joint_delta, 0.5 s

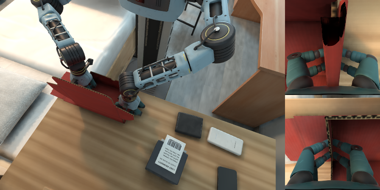R joints 65 37 -76 96 66 -88 -34, 500 -140 23, 10 0 -99, 0 100 0, 0, tips 18 -8 128, 19 5 127, -19 4 126, -19 -9 127. L joints 94 19 -118 82 98 -64 -31, 501 79 -6, 1 -1 -100, 0 100 -1, 10, tips 19 14 109, 19 -12 107, -19 -12 108, -19 14 109. Torso joints 649. Base. Camera 759 211 699, -44 -13 -89, -36 93 4

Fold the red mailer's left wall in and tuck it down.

R502497501492503499495500t500510495i499484491m500487493r500514493 L487490496482499504495511t500500500i500489509m500491507r500499499 T499 B500500500
